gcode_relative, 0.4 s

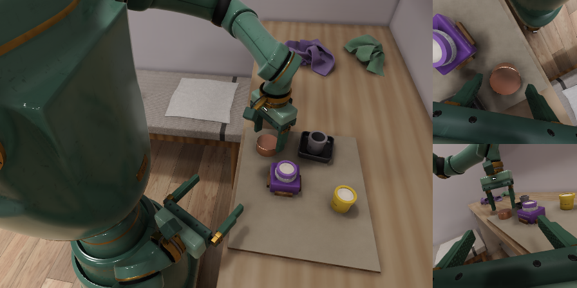R 304 -15 75, 53 85 0, 85 -53 0, 110. L 416 182 58, 0 -1 -100, -64 77 0, 76. Base. Camera 369 -338 601, -11 66 -74, 99 13 -4

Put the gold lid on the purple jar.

T2 G91 G1 X0.3 Y0.4 Z-3.2
